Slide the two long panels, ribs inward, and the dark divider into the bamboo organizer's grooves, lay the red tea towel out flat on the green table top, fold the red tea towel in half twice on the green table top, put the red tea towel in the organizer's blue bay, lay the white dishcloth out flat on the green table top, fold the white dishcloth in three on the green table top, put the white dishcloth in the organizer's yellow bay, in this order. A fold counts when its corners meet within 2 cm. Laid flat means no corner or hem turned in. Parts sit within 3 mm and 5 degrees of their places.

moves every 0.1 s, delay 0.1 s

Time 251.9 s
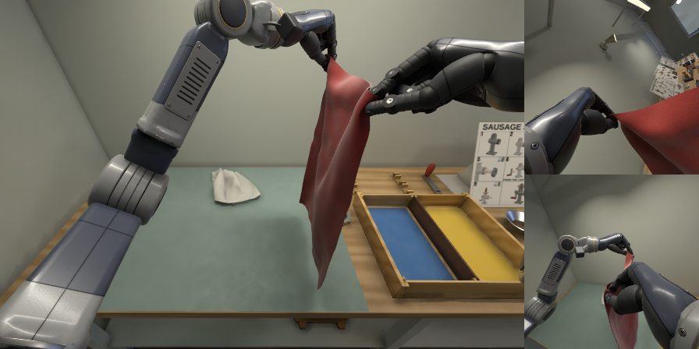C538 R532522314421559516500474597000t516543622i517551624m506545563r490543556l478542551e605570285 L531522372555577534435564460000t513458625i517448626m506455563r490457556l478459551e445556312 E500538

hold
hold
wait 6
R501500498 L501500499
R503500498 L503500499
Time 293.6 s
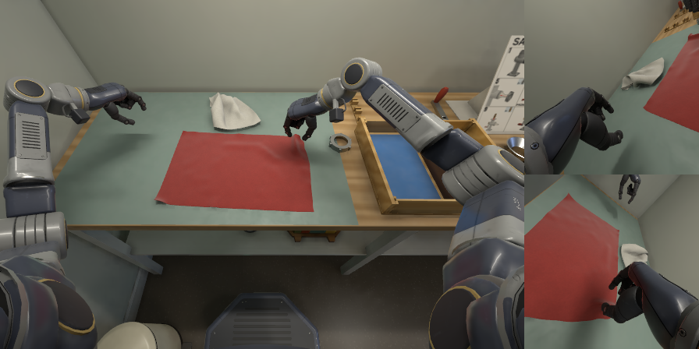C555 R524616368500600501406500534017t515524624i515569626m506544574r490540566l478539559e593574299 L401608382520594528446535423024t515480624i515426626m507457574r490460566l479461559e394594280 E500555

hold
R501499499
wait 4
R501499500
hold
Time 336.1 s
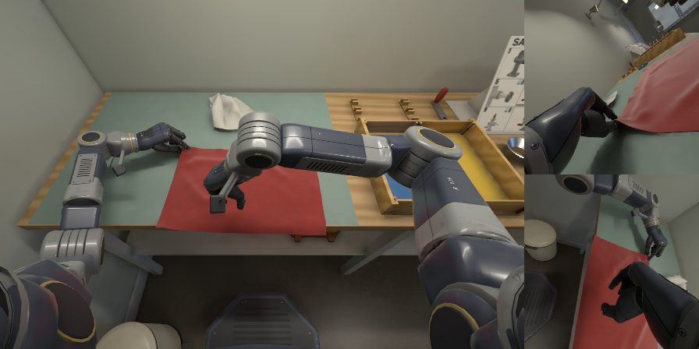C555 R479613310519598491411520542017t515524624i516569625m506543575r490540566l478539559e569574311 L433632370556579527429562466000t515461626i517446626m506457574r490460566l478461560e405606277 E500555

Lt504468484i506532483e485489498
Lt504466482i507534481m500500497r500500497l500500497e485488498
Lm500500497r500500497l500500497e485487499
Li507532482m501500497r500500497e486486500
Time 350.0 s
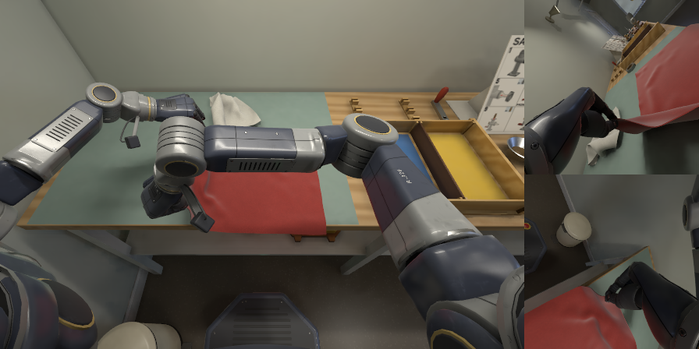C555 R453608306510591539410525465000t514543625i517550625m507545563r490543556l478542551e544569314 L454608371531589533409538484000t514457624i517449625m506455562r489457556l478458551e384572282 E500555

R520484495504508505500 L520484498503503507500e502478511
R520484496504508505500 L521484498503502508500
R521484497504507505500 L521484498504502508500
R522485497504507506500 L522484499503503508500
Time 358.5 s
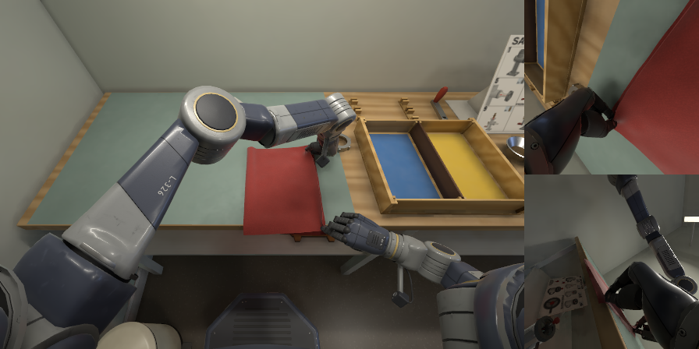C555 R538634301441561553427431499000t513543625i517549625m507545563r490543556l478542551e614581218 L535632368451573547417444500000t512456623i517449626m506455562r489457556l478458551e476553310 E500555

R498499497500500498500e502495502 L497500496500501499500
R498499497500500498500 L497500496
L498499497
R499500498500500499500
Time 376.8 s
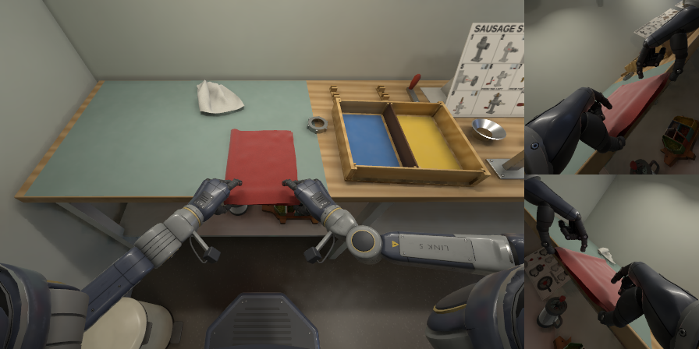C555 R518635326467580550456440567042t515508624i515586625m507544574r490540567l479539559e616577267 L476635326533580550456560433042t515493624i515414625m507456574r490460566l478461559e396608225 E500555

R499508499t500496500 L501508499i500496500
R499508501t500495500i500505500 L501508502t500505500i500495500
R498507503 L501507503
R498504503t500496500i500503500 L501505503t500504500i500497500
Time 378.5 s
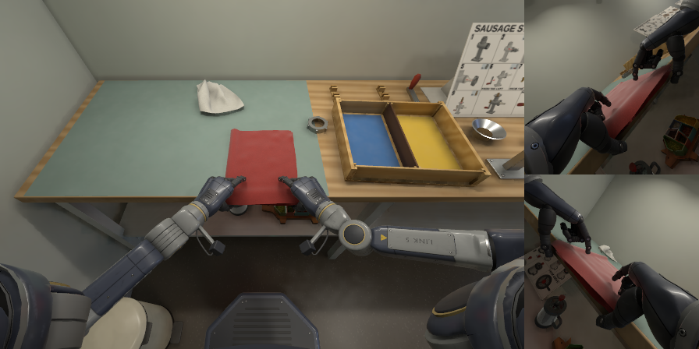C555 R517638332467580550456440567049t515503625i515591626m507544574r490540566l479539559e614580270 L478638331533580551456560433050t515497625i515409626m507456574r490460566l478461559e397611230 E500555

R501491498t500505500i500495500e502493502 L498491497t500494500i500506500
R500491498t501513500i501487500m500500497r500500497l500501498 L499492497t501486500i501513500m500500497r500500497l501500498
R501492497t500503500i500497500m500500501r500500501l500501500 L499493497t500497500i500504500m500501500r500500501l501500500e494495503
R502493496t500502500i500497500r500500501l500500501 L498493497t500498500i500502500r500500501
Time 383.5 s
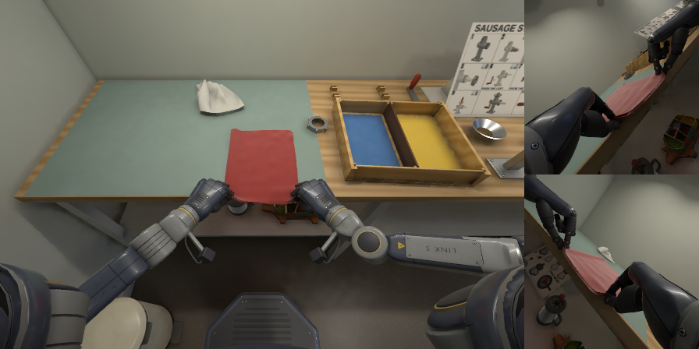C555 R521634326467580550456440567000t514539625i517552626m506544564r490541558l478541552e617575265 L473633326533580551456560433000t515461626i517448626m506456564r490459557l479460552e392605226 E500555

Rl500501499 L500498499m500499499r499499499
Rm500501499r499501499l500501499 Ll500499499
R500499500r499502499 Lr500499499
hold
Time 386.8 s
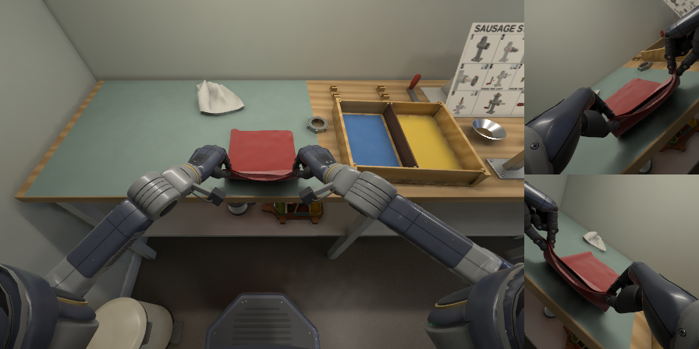C555 R521618339470591528477464590000t515539625i516552626m506545563r490543556l478542551e607598259 L473618339530591529476536410000t515461626i517448626m506455563r490457556l478458551e397610254 E500555

R501490512491504508500 L499489512491496492500
R502490514491504507500 L499489513491496492500
R501490516491504506500 L499489515491496494500
R501490517490505504500 L499490517490495496500
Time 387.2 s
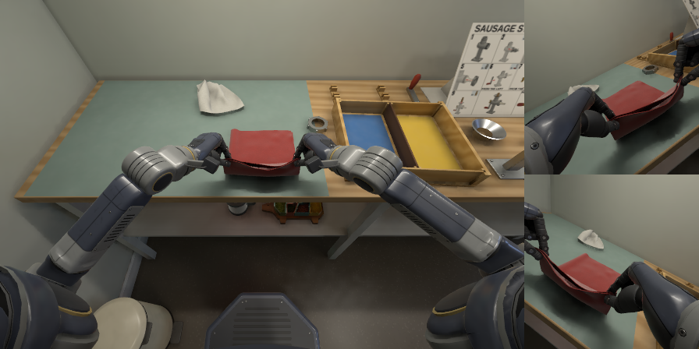C555 R521614345461590517486476596000t515539625i516552626m506545563r490543556l478542551e607594267 L473613345539590518486525404000t514462626i517448626m506455563r490457556l478458551e397607264 E500555

R500489518489506502500 L499490519489494498500
R500489519489506502500e495481530 L500491520489494498500
R500492520490506502500 L500492520490494498500
R501495520490506501500 L500494520490494499500
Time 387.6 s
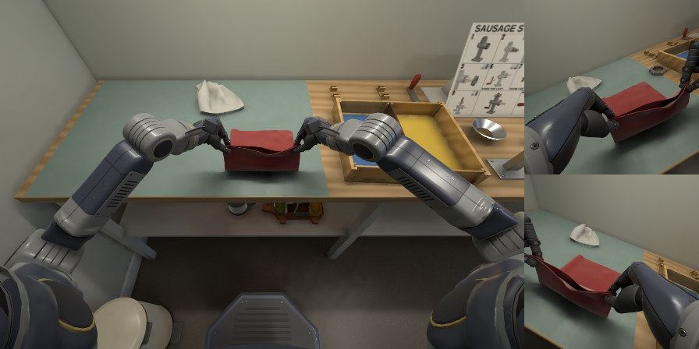C555 R522610353458591505495492600000t514539625i516552626m506545563r490543556l478542551e605587280 L473610353541591505495508401000t514462626i517448626m506455563r490457556l478458551e398599278 E500555

R500498519491504500500 L500497521491496500500t505463481
R499502520492502500500 L500501521493498500500
R499505521494501500500 L499505521494499500500
R500508521494500499500e489491517 L500508521494500501500e507487518
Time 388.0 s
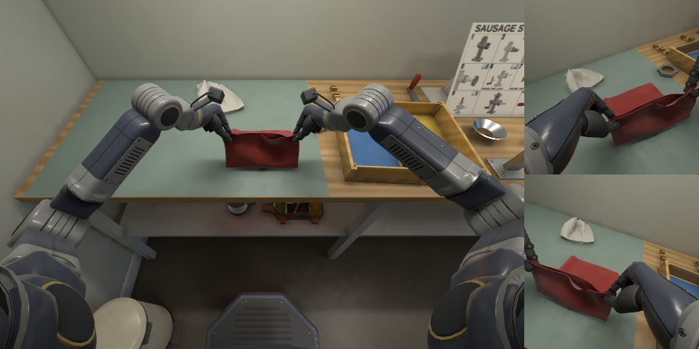C555 R521610363458590494500507600000t514539625i516552626m506545563r490543556l478542551e600582288 L473610363542591494500494400000t514462626i517449626m506455563r490457556l478458551e401593288 E500555

R500509520494500499500 L500509521494500501500
R500509519494500499500 L500510520495500500500
R500509518495500499500 L500510519495500500500
R500510517495500499500 L500509517494500501500
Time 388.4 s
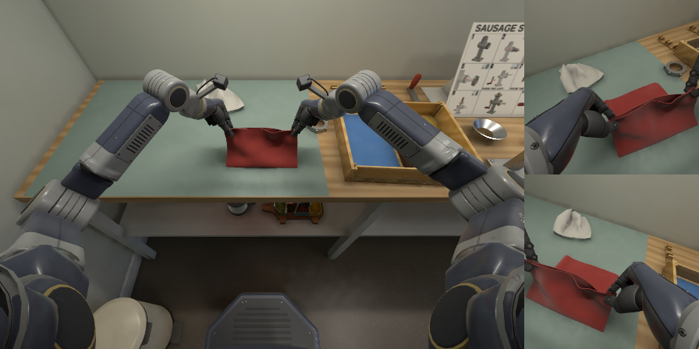C555 R521614371459590486500515599000t514539625i516552626m506545563r490543556l478542551e594579295 L473614371541590487499486401000t514462626i517449626m506455563r490457556l478458551e405589295 E500555

R500510516494500499500 L500509515494500502500
R500509515495500499500 L500510514495500501500
R500509514495500499500t505534483 L500510513495500501500
R500510513495500499500 L500510513495500501500
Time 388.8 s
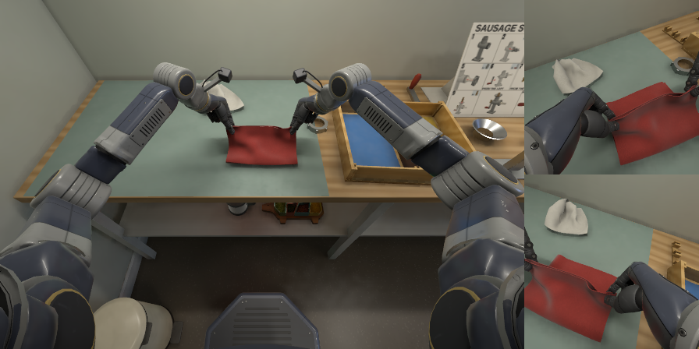C555 R521619378460589478500524597000t514539625i516552626m506545563r490543556l478542551e588578301 L473618378539589478499476403000t514462626i517449625m506455563r490457556l478458551e411585301 E500555

R500511512495500499500 L500510513495500501500
R500510512495500499500 L500509512495500501500
R499508510495500499500e482492512 L500508510496500501500
R499505507497500499500 L499506507497500501500
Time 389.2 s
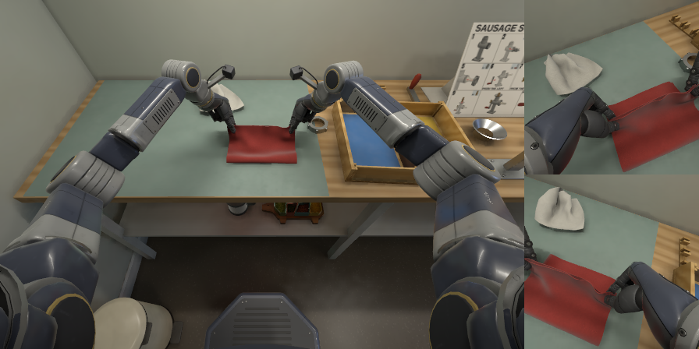C555 R521624384461587470500532595000t514539625i516552626m506545563r490543556l478542551e580576306 L473623384538588470499468405000t514462626i517449625m506455563r490457556l478458551e418582305 E500555

R500503504499500499500 L499503503
L500500500
hold
hold
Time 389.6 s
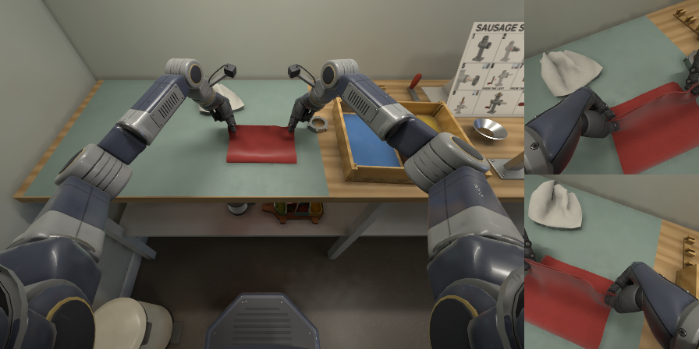C555 R521625385462587468500534594000t514539625i516552626m506545563r490543556l478542551e578575307 L473624386537587469499466406000t514462626i517449625m506455563r490457556l478458551e419581306 E500555

hold
L500500499
R500501499499500500500 L500501500499500500500
R500503500498500500500 L500502501497500500500
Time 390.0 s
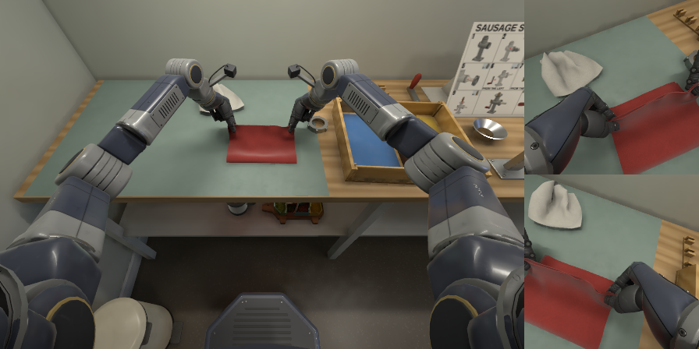C555 R521625386462587468500535594000t514539625i516552626m506545563r490543556l478542551e578575307 L473624386537587468499466406000t514462626i517449625m506455563r490457556l478458551e420581307 E500555

R500504502496500500500 L500503504496500500500
R500505504495500500500 L500505506496500501500
R499506504495500500500 L500506506495500501500
R499506504494500500500 L500506505494500500500
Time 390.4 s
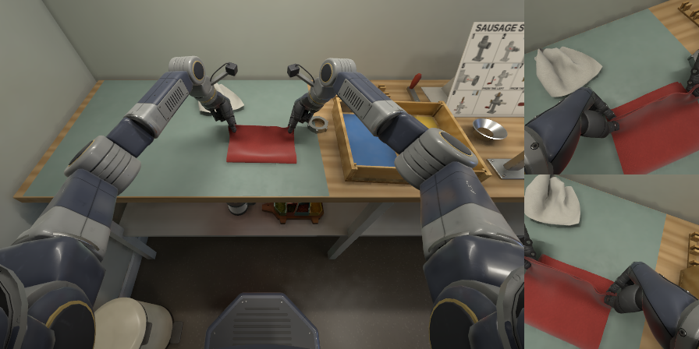C555 R521628387462584462500541591000t514539625i516552626m506545563r490543556l478542551e572574310 L473627388537585462500459409000t514463626i517450625m506455563r490457556l478458551e426577310 E500555

R500506503494500500500 L500505504494499500500
R499506502495500500500 L500506502494499500500
R500505502495500499500 L500505501495500500500
R500505500495500499500 L500503499496500500500
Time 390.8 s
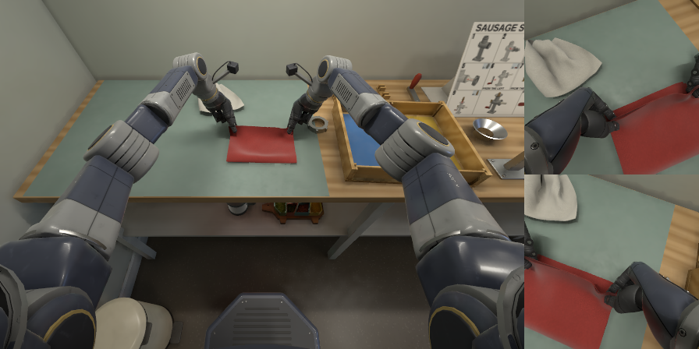C555 R521631389462581455500549587000t514539625i516552626m506545563r490543556l478542551e561570313 L473629390537581454500451413000t514463626i517450625m506455563r490457556l478458551e437571314 E500555

R500503498496500500500 L500502497497500500500
R500502496
R500500496
L500498496501500501500
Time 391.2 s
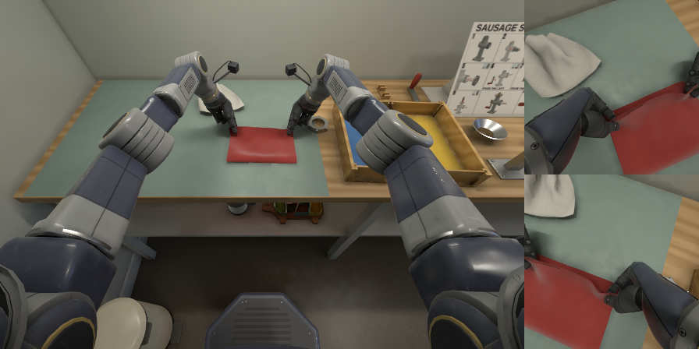C555 R521632389462579451500553585000t514539625i516552626m506545563r490543556l478542551e555569314 L473630390537579452500448414000t514463626i517450625m506455563r490457556l478458551e442568315 E500555

R500499496500500500500
hold
R500499497
hold
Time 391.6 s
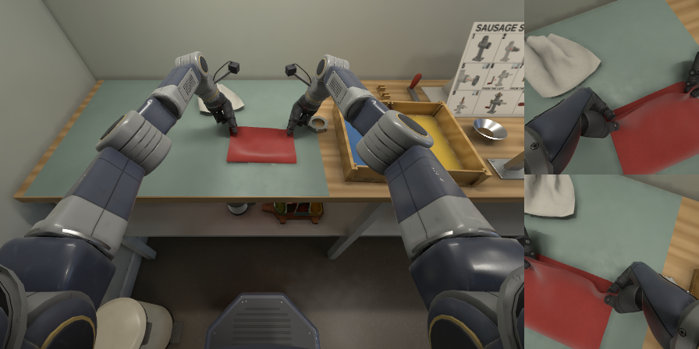C555 R521632389462579451500553585000t514539625i516552626m506545563r490543556l478542551e554568314 L473630390537580452500449414000t514463626i517450625m506455563r490457556l478458551e441569315 E500555

Rt504531485i506469484m500500501r500500501l500499501 Lt505465483i506529484m500500501r499500501l500500501
R500498496t503519492i504482492m500499505r500500503l501498503 L500499495t503478491i503516492m500501505r500501502l501501503
R500497495t501501498i500501498m500498508r500498507l501498506 L500498494t502496497i500497499m500499507r500502506l501502507
R500497494499500500500t501494500i499509500m500500506r500497508l501498507 L499497494t501504499i498489501m500501509r500502509l500502504
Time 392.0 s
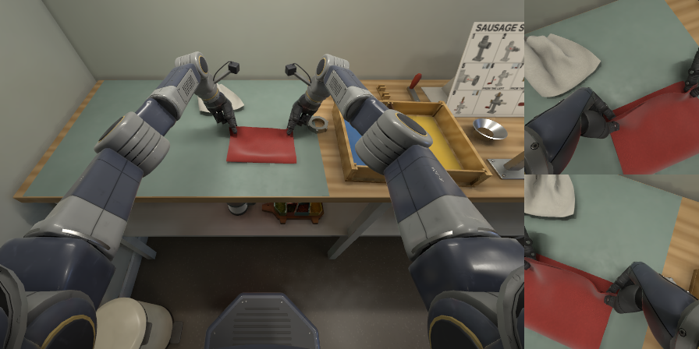C555 R521631389462578451500553585000t514539624i516555626m506543569r490542561l479540555e555569314 L473630389537580453500449414000t514462625i517447625m506455569r490459560l479460555e439570314 E500555

R501497494500500500500t501495500i499507499m500500506r500498506 L499497495t502503499i499492500m500501507r500501507l500501502
R500496495502500500500t501490500i499510499m500500502 L499497496502500500500t501508500i498489500m500501504r500500504l500500502
R501497498504500500500t500494500i499506500m500500502r500500502l500500501 L500497498504500500500i499494500
R500498502506500500500i500503501m500500502 L499497502506500500500
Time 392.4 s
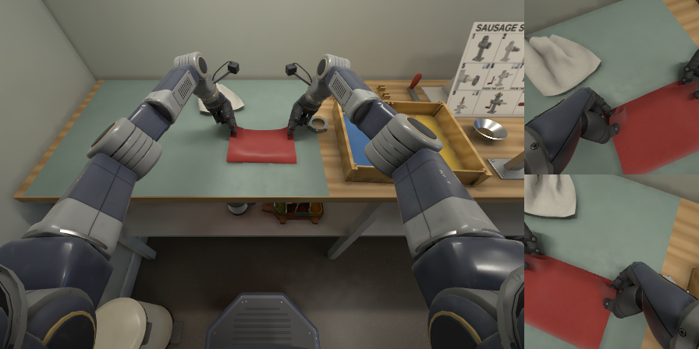C555 R521631388462580453500550586008t515531624i515563625m506544573r490540565l479539559e561570313 L473629389537581455500451413007t515469624i515437625m506456574r490460566l478461558e434573313 E500555

R500498504508500500500i500501501 L499498504508500499500i500499500l500500502
R500498505509500500500 L500498505508500499500
R500498505508500500500 L500498505508500500500t500501500e491503497
R500496505509500500500 L500496504509500500500
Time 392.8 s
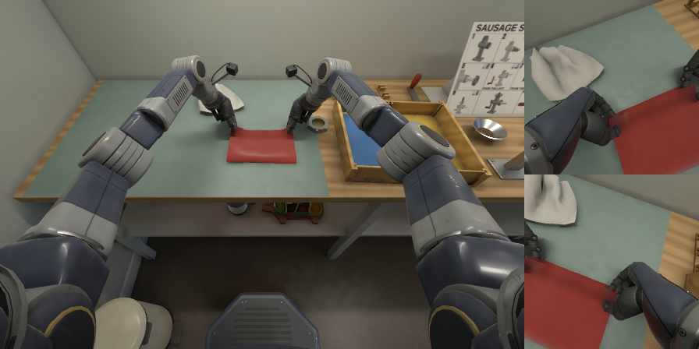C555 R521630392462585463500540592009t515529624i515564626m506544575r490540566l479539559e566573311 L473628393537586465500462407009t515470624i515436625m506456574r490460566l478461559e429576311 E500555

R500493503510500500500t500499500i500501500e514502495 L499494502510500500500t500501500i500499500
R501489501510500500500 L500490500510500500500
R501488500510500500500 L500488499511500500500t500501500i500498500
R500489500511500500500t500499500 L500489500511500500500
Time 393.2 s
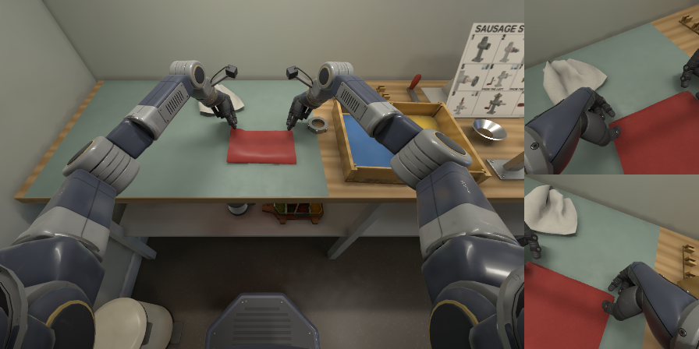C555 R521627394463590477500525597010t515529624i516565626m506544575r490540566l479539559e574575308 L473626394537591479500477403010t515471624i515435625m506456574r490460566l478461560e421580308 E500555

R500489500511500501500t500499500i500501500 L500488500511500500500t500501500
R500489500510500501500 L500489500510500499500t500501500
R500491500508500500500 L500491499508500499500
R500494499506500500500 L500494499506500500500
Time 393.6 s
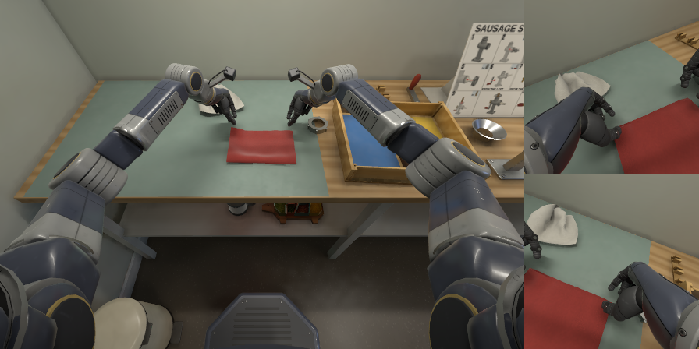C555 R521623395462592491500510599012t515528624i516566626m506544575r490540566l479539559e580577305 L473621395537592493500492400012t515472624i515434625m506456574r490460566l478461560e416583304 E500555

R500496499 L500497499
R500498499501500500500 L500498499501500500500
hold
hold
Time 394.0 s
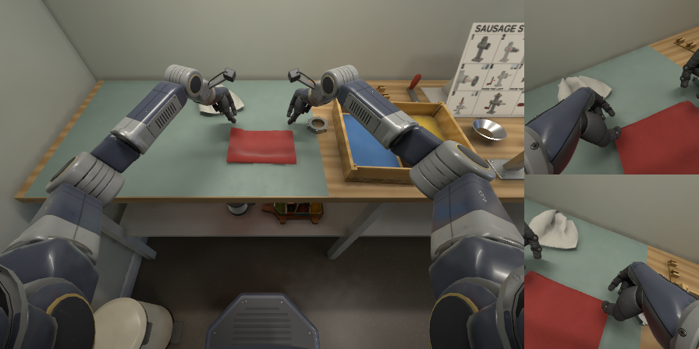C555 R521622395462592493500507600012t515528624i516566626m506544575r490540566l479539559e581577304 L473621395537593495500495400012t515472624i515434625m506456574r490460566l478461560e415584303 E500555

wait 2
R498499498501498499500t500498500i499501500 L498499498501501501500
R497499497502495498500t500496500i499504500 L496498497502502502500t500501500i499499500
R495499495503491496500e498496503 L492495494504504504500
R493498494503487494500t500497500 L489493492505505506500t500501500
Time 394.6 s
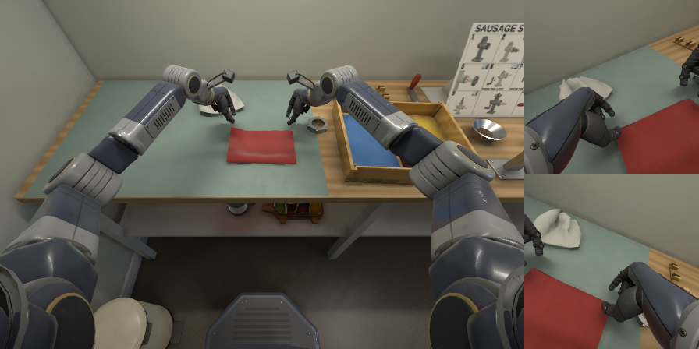C555 R520622394466594493492505600016t515525624i515569626m506544575r490540566l479539559e581577305 L471620394534594497496498400013t515473624i515434625m506456574r490460566l478461560e413584302 E500555

R492496493504485494500t500496500i500504500 L487492490506506507500i500499500
R491496493505484494500 L486492490506506507500t500501500i500498500
R491496493505484493500t500495500i500505500 L487492490506506507500
R490496493504484493500t500497500i500503500 L487492491506507507500t500501500
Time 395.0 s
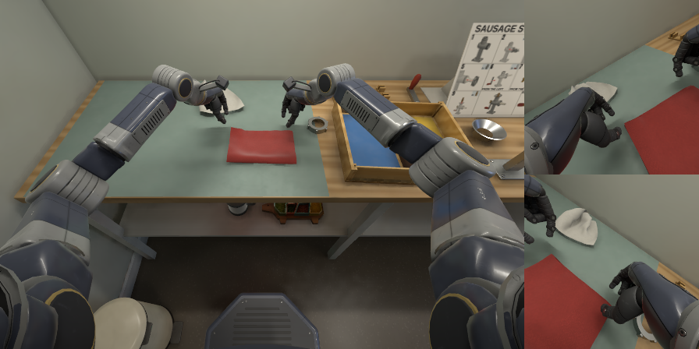C555 R517621392478597493469500595022t515521624i515573626m506544575r490540566l479539559e580576306 L465617391523597504487507401014t515474624i515432625m506456574r490460566l478461560e407584298 E500555

R491497492504484493500t500494500i500505500 L487492490506507507500
R492498492504484493500t500497500i500503500 L487492490506507507500t500501500i500499500
R491497492504484494500t500494500i500506500 L486493490506506507500e486498491
R491497493505484494500t500497500i500503500e495495504 L486493490506506507500t500502500i500499500
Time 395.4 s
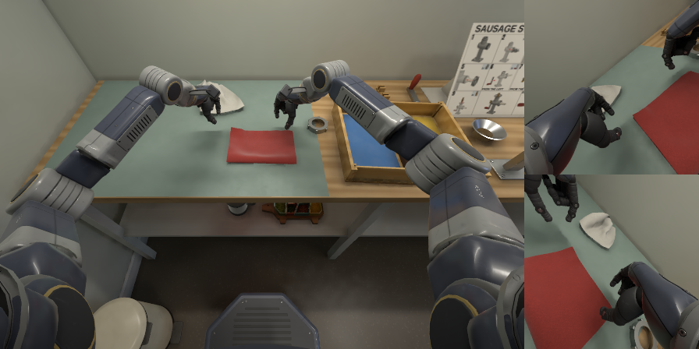C555 R513620389490599494447499585030t515516624i515578626m506544575r490540566l479539559e578575307 L458613388513598511476514404015t515474624i515432625m506456574r490460566l478461560e401584294 E500555

R491498493505484493500t500494500i500506500 L486493489506507507500
R492499493504484493500t500497500i500503500 L486492489506507506500
R491501492502484496500t500494500i500506500 L486493487505508503500
R490502492501483499500i500503500 L486494486504509500500
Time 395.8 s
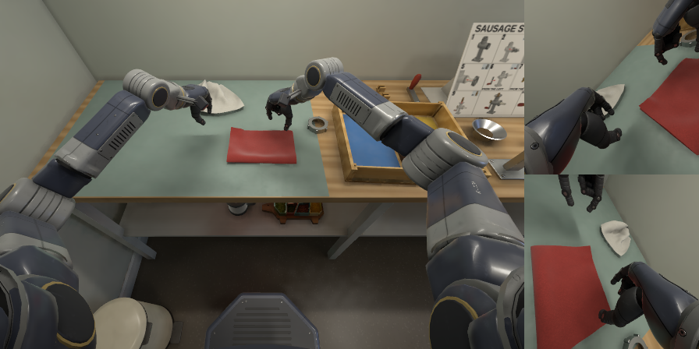C555 R509620387500600499425500566040t514509624i515585626m506544575r490540566l479539559e576573308 L451610383507598520463521410017t515476624i515431625m506456574r490460566l478461560e394585288 E500555

R490504491501482500500t501494500i500505500 L486495485504510498500
R490505491500482500500i500504500 L485495484503511498500
R490505491500482500500t500495500i500505500 L485495483503511498500
R490504490500482500500t500496500i500504500 L486494482503510498500
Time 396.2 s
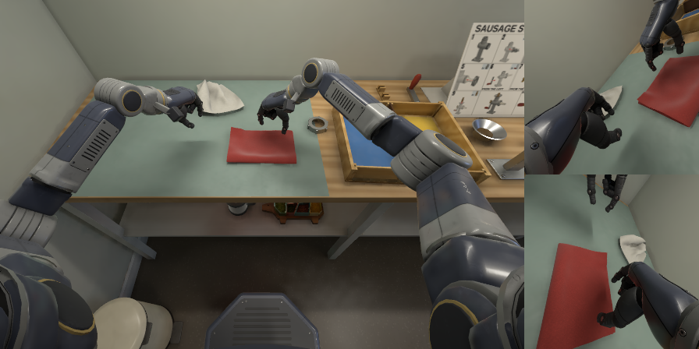C555 R504623383500600500410500543048t515503624i515590626m506544575r490540566l479539559e572575309 L444608376514596523449527418017t515476624i515431625m506456574r490460566l478461560e389588279 E500555

R490505490500482500500t500495500i500505500 L485493483503510498500
R489506491500482501500t500495500i500505500 L485493483503511498500
R490507491500482501500t500495500i500505500 L485495483503511498500e494504485
R491507492500483500500t500496500i500504500 L486495484503510498500
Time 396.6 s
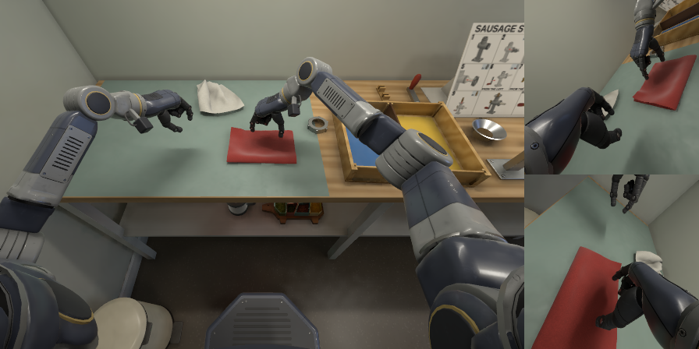C555 R500625380499600499402499519057t515498624i515596626m506544575r490540566l479539559e564576311 L438606370519595525439532427017t515476624i515431625m506456574r490460566l478461560e386591271 E500555

R493507493500486500500 L488496485503509498500
R495508494500489500500 L491497487502508498500
R498510496500493500500 L494498490501506499500
R500510498500496500500 L496499492500504500500
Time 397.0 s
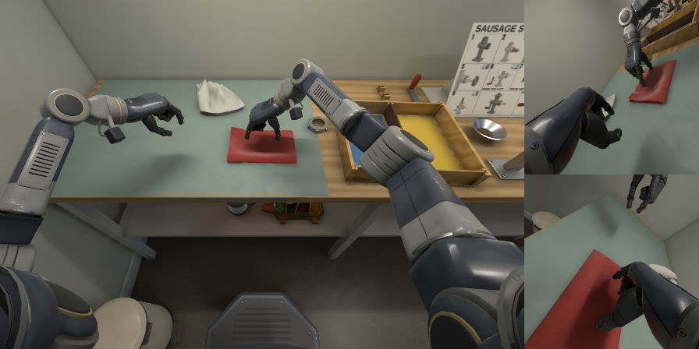C555 R497630378500600499400500502060t515496624i515599626m506544575r490540566l479539559e558576312 L434605364525593526431536437017t515476624i515431625m506456574r490460566l478461560e386593266 E500555

R501508499 L498500495
R501505498 L500500497499502500500
hold
R502500499501500500500
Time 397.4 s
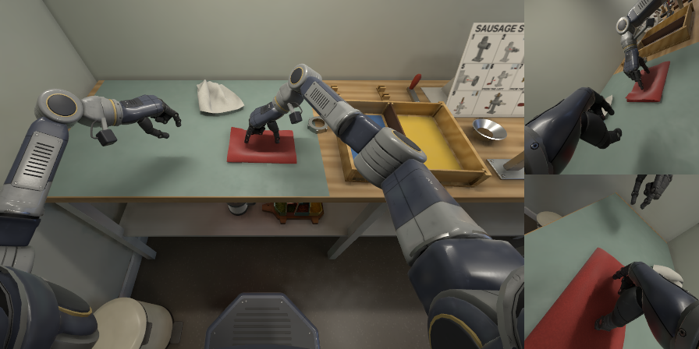C555 R497632378500600499400500501060t515496624i515599626m506544575r490540566l479539559e556577312 L433605363526594524430535438017t515476624i515431625m506456574r490460566l478461560e386593266 E500555

R501499499
hold
hold
hold
R501499498e499495502 L502499499
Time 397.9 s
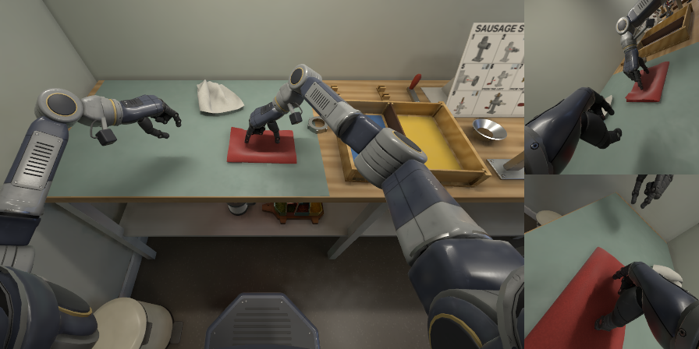C555 R497632378500600500400500501060t515496624i515599626m506544575r490540566l479539559e557577312 L433605363526594524430535438017t515476624i515431625m506456574r490460566l478461560e386593266 E500555

R502499497
L502499498
hold
hold
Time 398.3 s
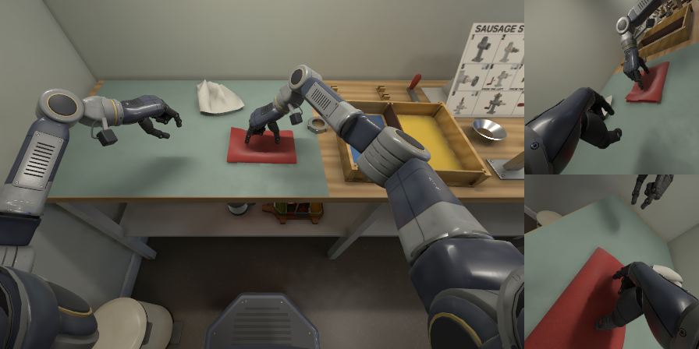C555 R497632378500600500400500501060t515496624i515599626m506544575r490540566l479539559e558576312 L433605363526594524430535438017t515476624i515431625m506456574r490460566l478461560e386593266 E500555

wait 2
R501500499
R501502499
R501502498
R501503498
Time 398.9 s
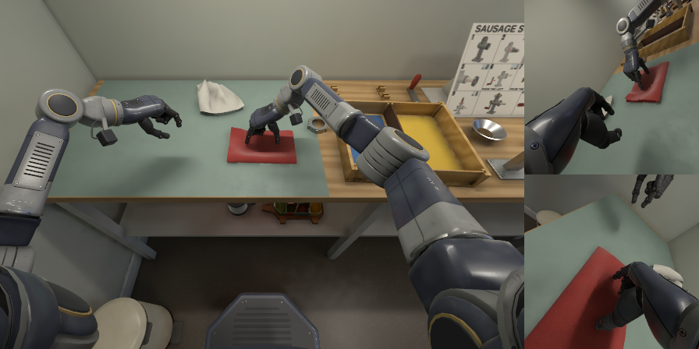C555 R497633378500600500400500501060t515496624i515599626m506544575r490540566l479539559e557576312 L433605363526594524430535438017t515476624i515431625m506456574r490460566l478461560e386593266 E500555

R501503499
R500503499
R500502499
hold
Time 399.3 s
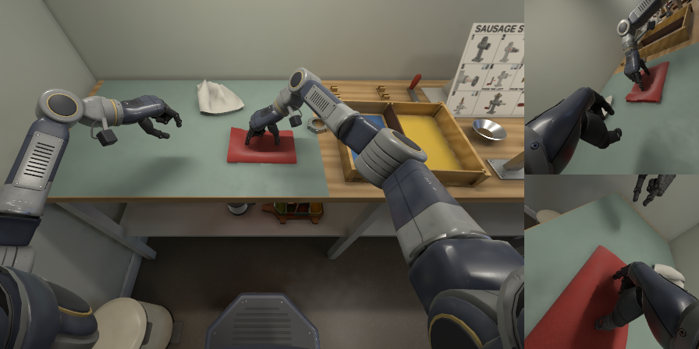C555 R497634378500600500400500501061t515495624i515598626m506544575r490540566l479539559e556577312 L433605363526594524430535438017t515476624i515431625m506456574r490460566l478461560e386593266 E500555

R501501498
Ri500500499
hold
hold
Ri501500500
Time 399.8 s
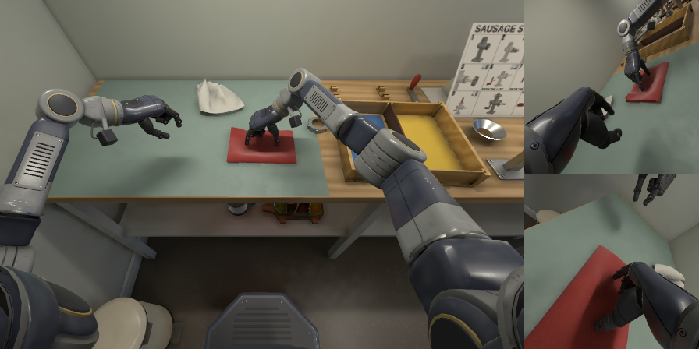C555 R497635378500600500400500501061t515495624i515598625m506544575r490540566l479539559e556577312 L433605363526594524430535438017t515476624i515431625m506456574r490460566l478461560e386593266 E500555

hold
R501500498500501500500
R502500497500502500500
R503501495500505500500
R503501493500507500500
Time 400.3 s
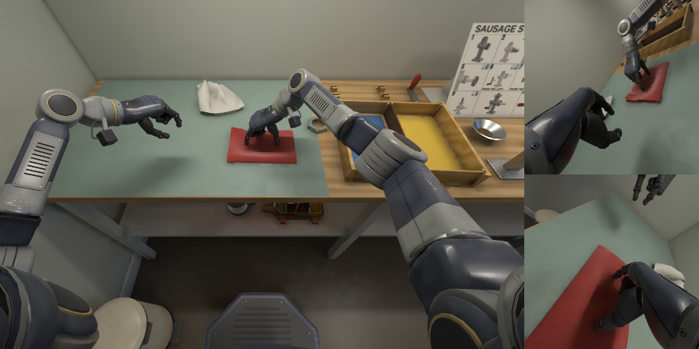C555 R497635378500600500400500505061t514495624i515599625m506544575r490540566l479539559e559578311 L434605363526594524430535438017t515476624i515431625m506456574r490460566l478461560e386593266 E500555

R503501493500509500500
R503502493500509500500i500499501
R503502493499509500500t502501500i500498501
R503501494499508500500
